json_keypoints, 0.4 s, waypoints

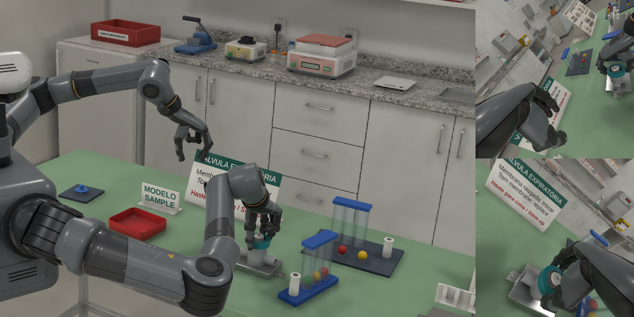R 634 -159 82, 0 0 -100, 94 34 0, 52, tips 17 11 124, 27 80 125, 6 79 125, -13 40 66. L 597 99 221, 0 0 -100, -95 30 0, 37, tips 17 -20 124, 26 -74 125, 6 -74 124, -13 -41 67. Base. Camera -359 -1312 859, 58 74 -35, 80 -60 7
{"right": {"points": [634.2, -159.0, 201.6, 600.3, -171.4, 81.7, 667.9, -146.9, 81.6], "thumb": [16.6, 11.1, 123.9], "index": [26.6, 80.1, 124.9], "middle": [5.6, 79.0, 125.2], "ring": [-13.1, 39.8, 66.4]}, "left": {"points": [597.6, 99.1, 341.5, 569.9, 107.4, 221.5, 624.6, 90.2, 221.4], "thumb": [17.0, -19.9, 123.8], "index": [26.0, -73.8, 124.8], "middle": [5.6, -73.5, 124.4], "ring": [-13.1, -40.7, 66.6]}, "base": [0.0, 0.0, 0.000]}

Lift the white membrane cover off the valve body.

{"right": {"points": [634.2, -166.9, 287.1, 609.2, -178.9, 167.2, 659.0, -155.6, 167.1], "thumb": [19.3, 42.4, 117.8], "index": [25.5, 62.6, 121.9], "middle": [5.6, 61.8, 120.0], "ring": [-13.2, 39.9, 59.4]}, "left": {"points": [603.3, 42.1, 332.4, 575.8, 51.8, 212.5, 629.7, 31.7, 212.3], "thumb": [17.1, -19.8, 124.0], "index": [26.0, -73.5, 124.7], "middle": [5.6, -73.7, 124.5], "ring": [-13.1, -40.7, 66.7]}}
